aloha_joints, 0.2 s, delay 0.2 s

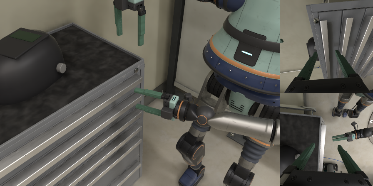R joints 93 60 -65 111 -78 115 -127, 379 -285 1130, 0 0 -100, 0 100 0, 80. L joints 39 9 -81 82 -160 -3 -71, 403 -224 920, 29 -95 -8, -1 8 -100, 62. Torso joints 390. Camera 878 214 1518, -55 -51 -66, -68 74 1
[0.676, 0.149, -1.406, 1.423, -2.799, -0.052, -1.231, 0.78, 1.622, 1.054, -1.132, 1.935, -1.361, 2.010, -2.208, 1.00, 0.390]

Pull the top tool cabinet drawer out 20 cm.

[0.657, 0.094, -1.446, 1.299, -2.539, -0.206, -1.495, 0.74, 1.620, 1.055, -1.133, 1.937, -1.362, 2.007, -2.208, 1.00, 0.391]
